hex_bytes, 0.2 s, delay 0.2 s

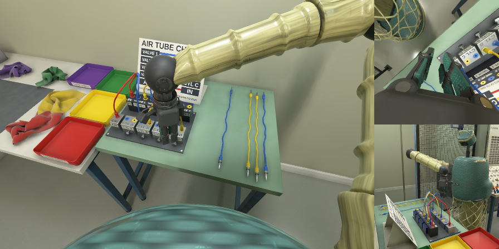R -62 458 350, -3 100 0, -31 -1 95, 23. Camera 1452, 0 76 65, 100 0 0

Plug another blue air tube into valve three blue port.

6C981A7DA7EB868992CB4
